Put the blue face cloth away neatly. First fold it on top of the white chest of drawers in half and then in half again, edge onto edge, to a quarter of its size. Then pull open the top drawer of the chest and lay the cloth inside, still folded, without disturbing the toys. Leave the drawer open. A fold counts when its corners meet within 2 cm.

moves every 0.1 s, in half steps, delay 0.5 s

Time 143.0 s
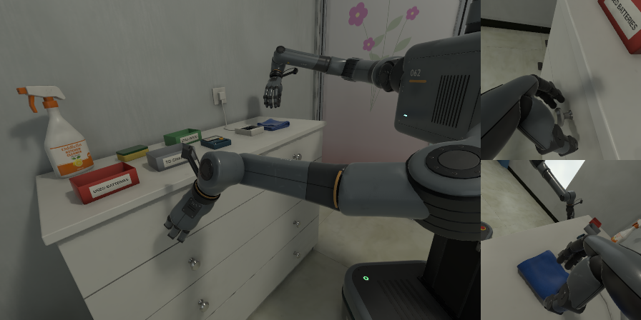C521 R536534523496600491456490411060t517509624i527585625m506585625r484585621e622504512 L451585374477561576563450560064t517493624i527413625m506413625r484413621e556537306

Lt500496500i500505500m500505500r500505500
Lt500496500i500505500m500505500r500505500
Lt500496500i500505500m500505500r500505500
Lt500496500i500505500m500505500r500505500
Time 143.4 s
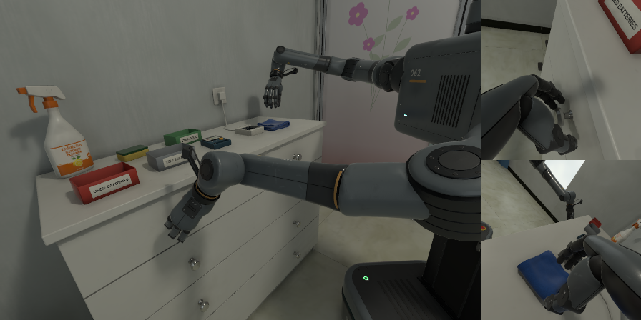C521 R536534523496600491456490411060t517509624i527585625m506585625r484585621e622504512 L451585374477561575563450560056t517490624i527417625m506417625r484417621e556537306

Lt500496500i500505500m500499500r500505500
Lt500496500i500505500m500499500r500505500
Lt500496500i500505500r500505500
R500500500 Lt500496500i500505500r500505500
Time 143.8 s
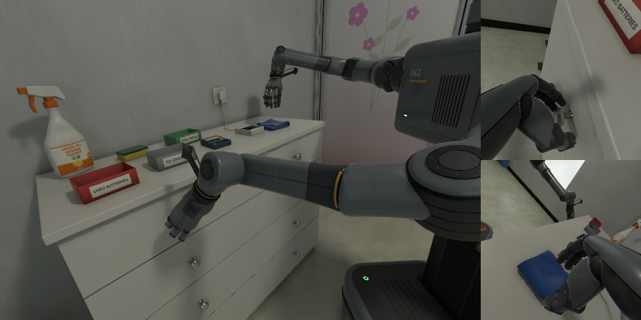C521 R536534523496600491456490411060t517509624i527585625m506585625r484585621e622504512 L451585374477561575563450560047t517485624i526422625m506422625r485422621e556537306

Lt500496500i500499500r500505500
Lt500496500i500499500r500505500
Lt500496500r500505500
Lt500496500r500505500
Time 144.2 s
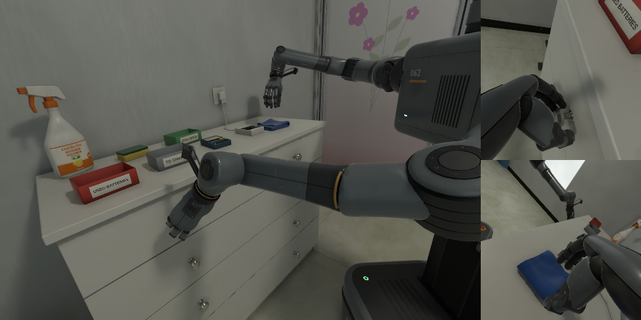C521 R536534523496600491456490411060t517509624i527585625m506585625r484585621e622504512 L451585374477561575563450560040t517481624i526427625m506421625r485428621e556537306

Lt500496500r500505500
Lt500496500r500505500
Lt500496500r500505500
Lt500496500r500505500
